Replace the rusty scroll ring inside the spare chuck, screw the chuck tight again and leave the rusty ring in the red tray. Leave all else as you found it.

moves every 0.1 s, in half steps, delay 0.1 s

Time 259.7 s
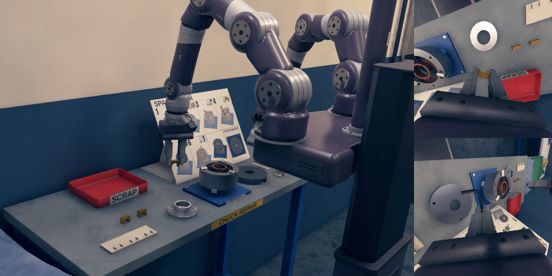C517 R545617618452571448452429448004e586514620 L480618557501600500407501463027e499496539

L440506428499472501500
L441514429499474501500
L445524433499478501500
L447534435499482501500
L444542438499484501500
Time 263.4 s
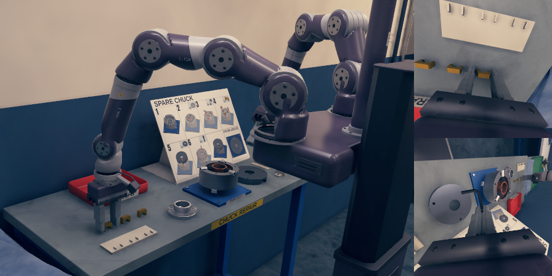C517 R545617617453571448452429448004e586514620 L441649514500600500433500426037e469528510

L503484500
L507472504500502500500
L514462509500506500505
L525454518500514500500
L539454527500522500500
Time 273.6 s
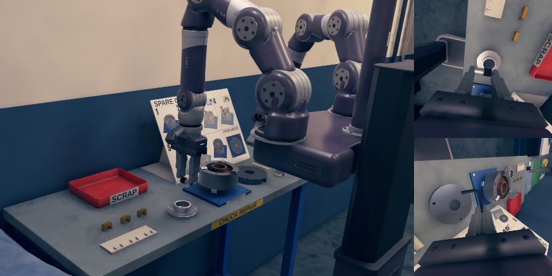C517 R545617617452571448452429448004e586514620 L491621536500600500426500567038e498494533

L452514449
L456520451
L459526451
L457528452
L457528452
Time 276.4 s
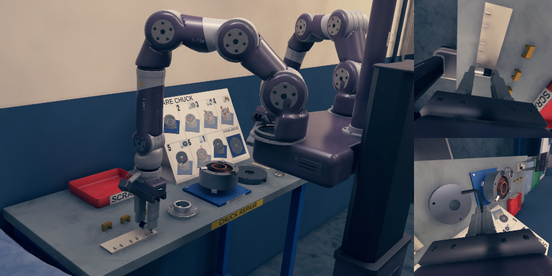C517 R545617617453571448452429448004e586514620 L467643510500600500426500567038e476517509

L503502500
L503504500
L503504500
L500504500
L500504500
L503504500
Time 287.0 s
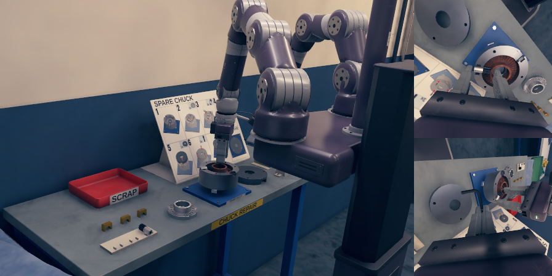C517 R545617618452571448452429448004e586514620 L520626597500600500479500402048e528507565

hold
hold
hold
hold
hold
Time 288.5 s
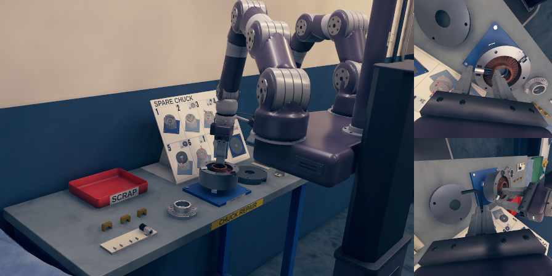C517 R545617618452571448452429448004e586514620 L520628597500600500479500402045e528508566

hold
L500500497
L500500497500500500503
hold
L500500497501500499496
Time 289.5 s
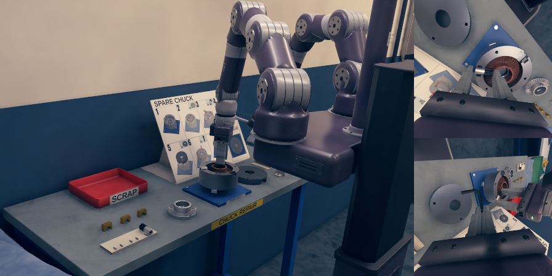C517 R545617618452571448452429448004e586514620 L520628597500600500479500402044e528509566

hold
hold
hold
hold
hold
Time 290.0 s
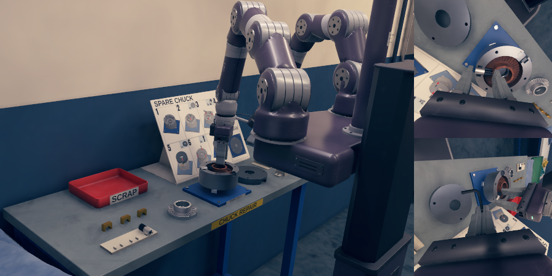C517 R545617618452571448452429448004e586514620 L520628597500600500479500402044e528509566

hold
hold
hold
L500500497500500500495
hold
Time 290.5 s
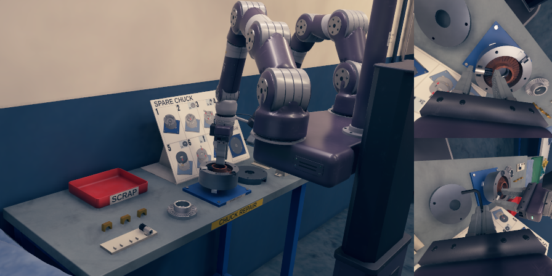C517 R545617618452571448452429448004e586514620 L520628597500600500479500402044e528509566

L500500497500500500495
L500500497500500500495
hold
L500500497501500501495
hold
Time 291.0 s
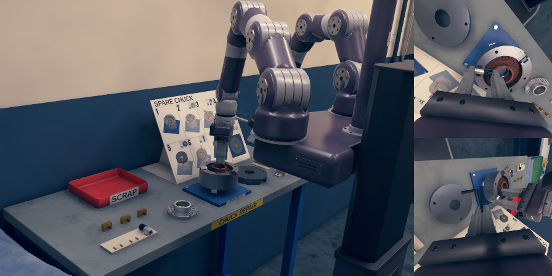C517 R545617618452571448452429448004e586514620 L520628597500600499479499402038e528509566

L500500497501500499504
hold
L500500497500500500500
hold
hold
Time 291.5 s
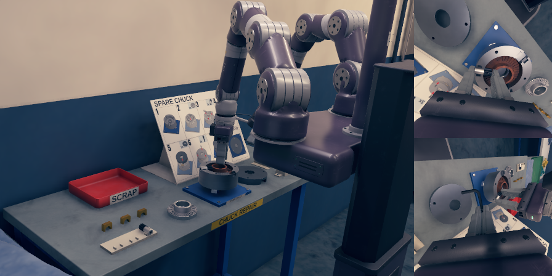C517 R545617618452571448452429448004e586514620 L520628597500600500479500402038e528509566

L500496497
L500494497
L500492497
L500492497
L500490497
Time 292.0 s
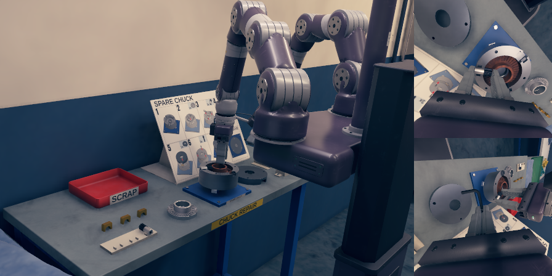C517 R545617618452571448452429448004e586514620 L520627597500600500479500402038e528508566

L499488499
L499486499
L500484497
L502482496
L502484496
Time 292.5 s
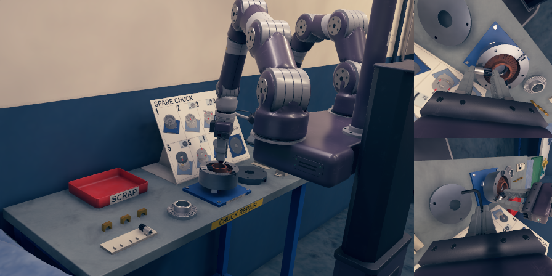C517 R545617618452571448452429448004e586514620 L519625597500600500479500402038e528506565

L500490497
hold
hold
hold
hold
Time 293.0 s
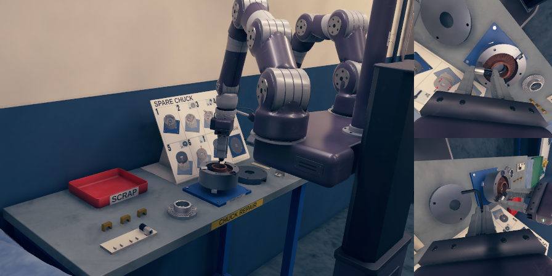C517 R545617618452571448452429448004e586514620 L519623597500600500479500402038e528505564

hold
hold
hold
hold
hold
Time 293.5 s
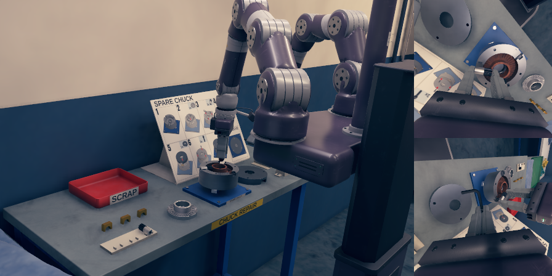C517 R545617618452571448452429448004e586514620 L519623597500600500479500402038e528505564

hold
hold
hold
hold
hold
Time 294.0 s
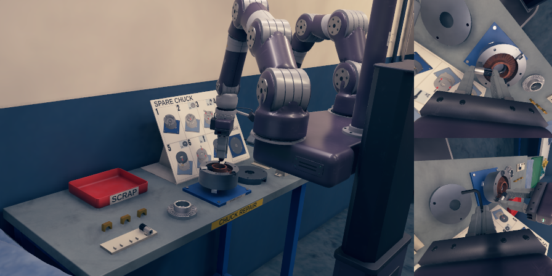C517 R545617618452571448452429448004e586514620 L519623597500600500479500402038e528505564

hold
hold
hold
hold
hold
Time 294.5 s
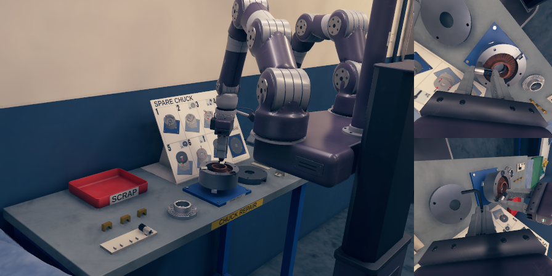C517 R545617618452571448452429448004e586514620 L519623597500600500479500402038e528505564

hold
hold
hold
hold
hold
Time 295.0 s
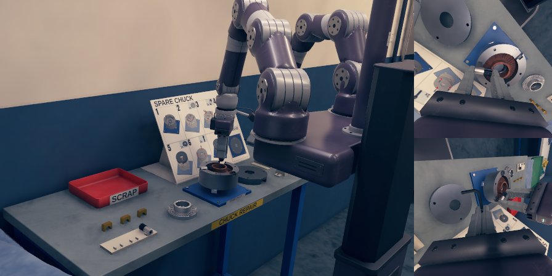C517 R545617618452571448452429448004e586514620 L519623597500600500479500402038e528505564

hold
hold
hold
hold
hold
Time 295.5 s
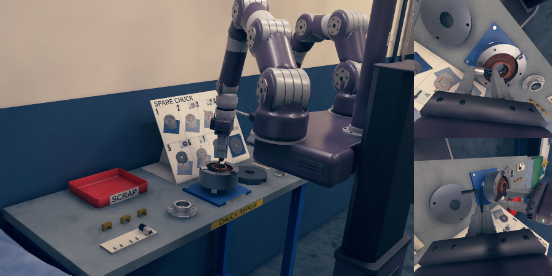C517 R545617618452571448452429448004e586514620 L519623597500600500479500402038e528505564

hold
hold
hold
hold
hold
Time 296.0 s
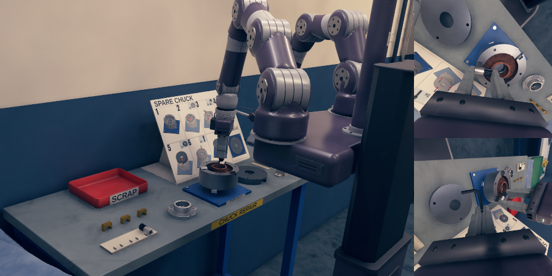C517 R545617618452571448452429448004e586514620 L519623597500600500479500402038e528505564

hold
hold
hold
hold
hold
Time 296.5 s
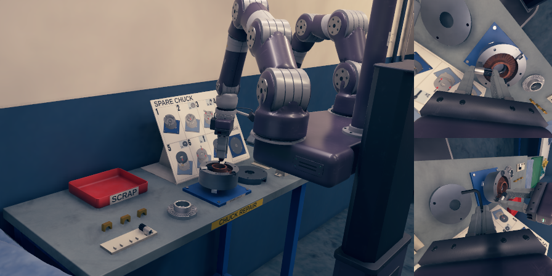C517 R545617618452571448452429448004e586514620 L519623597500600500479500402038e528505564

hold
hold
L496496490500504500500
L491494481500510500500
L481492466500520500500
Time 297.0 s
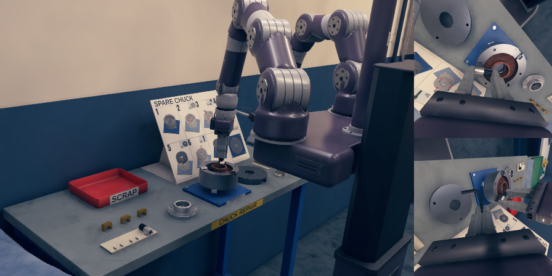C517 R545617618452571448452429448004e586514620 L519623597500600500478500402038e528504564

L473492454500526500500
L469492447500530500500
L468492445500532500500
L469492447500534500500
L470494448499534501500
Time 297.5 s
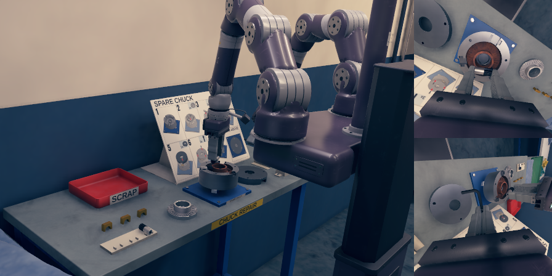C517 R545617618452571448452429448004e586514620 L512621586500600500456501410038e523500559

L473496448499534501500
L472498450499532501500
L473498451500532500500
L472498453500534500500
L472498453499534501500
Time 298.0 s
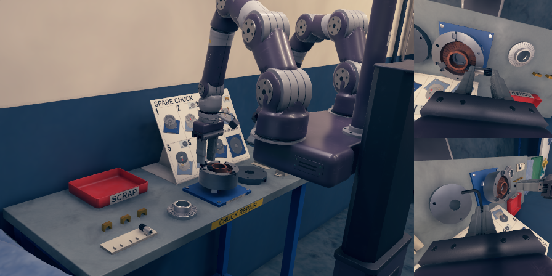C517 R545617618452571448452429448004e586514620 L505620574500600500431500428038e516497552

L472498453499532501500
L472498453499532501500
L472498455500534500500
L472498455500534500500
L472500453499534501500
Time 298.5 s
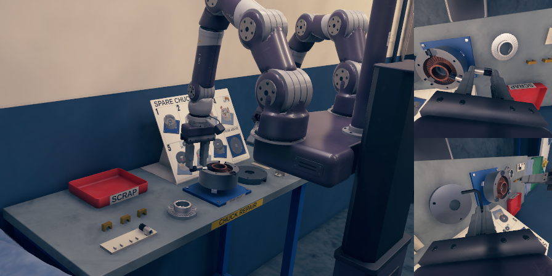C517 R545617618452571448452429448004e586514620 L497620562500600500412500452038e509496546

L472500453499534501500
L472500453500532500500
L472498453500532500500
L473496454499534501500
L473496454499534501500
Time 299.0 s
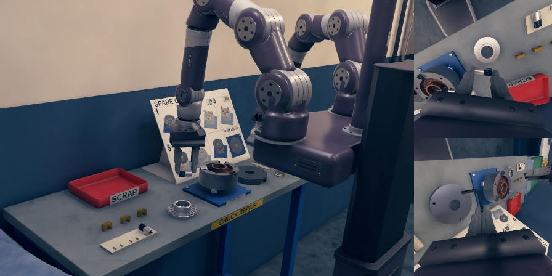C517 R545617618452571448452429448004e586514620 L490621550500600500402501480038e502495538

L472498455500534500500
L470498454500534500500
L470498451499532501500
L473500451499532501500
L473502451500532500500
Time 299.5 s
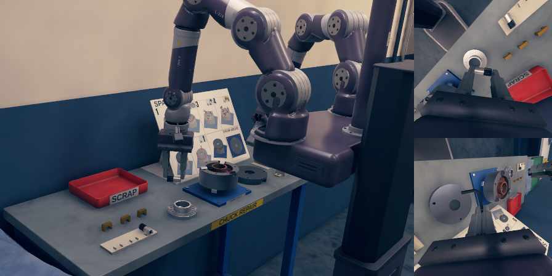C517 R545617617452571448452429448004e586514620 L482620538500600500401500511038e496495530

L472508450500530500500
L470514445499528501500
L468522443500526503500
L466526441500524503500
L465528442500524500500
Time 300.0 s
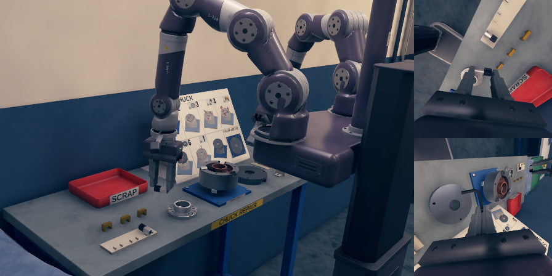C517 R545617617452571448452429448004e586514620 L474624525500600500407500536038e488498520

L465526445500524500500
L463526447499524501500
L465528445499524501500
L466526447499522501500
L469526450500520503500
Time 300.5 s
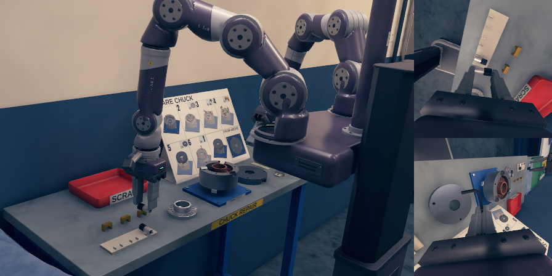C517 R545617617452571448452429448004e586514620 L465631511501600500417501556038e480506509

L474528458501518501500
L480532467500514500500
L489530480499508501500
L496526493
L500518500
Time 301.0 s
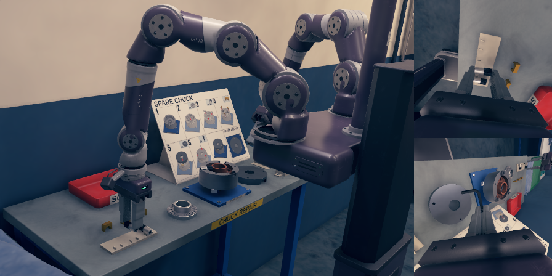C517 R545617617453571448452430448004e586514620 L459640501501600500426500567038e474514501

L503512500
L503506500
hold
L503500500
hold
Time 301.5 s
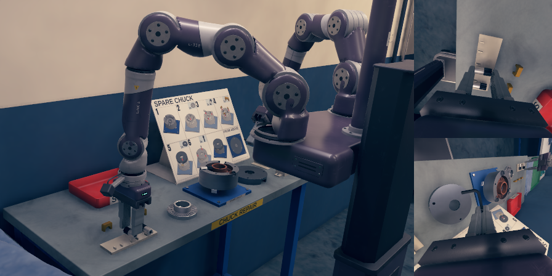C517 R545617617453571448452429448004e586514620 L458643501500600500426500567038e473517501

hold
hold
hold
L501498499
hold
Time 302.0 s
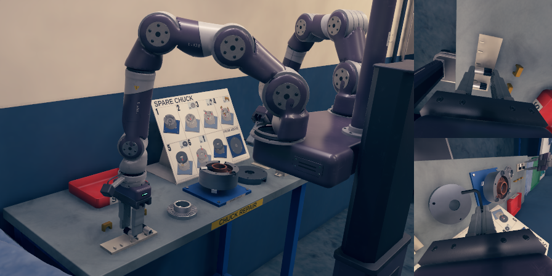C517 R545617617453571448452429448004e586514620 L459643501500600500426500567038e473517501

L503498500
L504498502
hold
hold
hold
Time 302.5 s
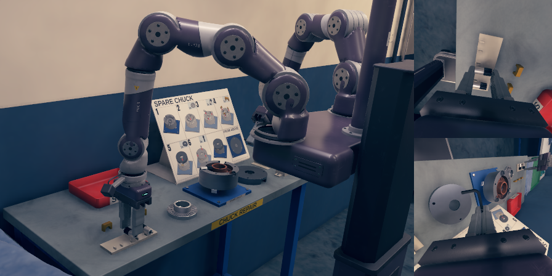C517 R545617617453571448452430448004e586514620 L459643501500600500426500567038e473517501

hold
hold
hold
hold
hold
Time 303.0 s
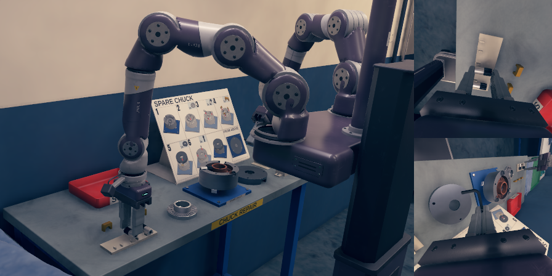C517 R545617617453571448452430448004e586514620 L459643501500600500426500567038e473517501

hold
hold
hold
hold
hold
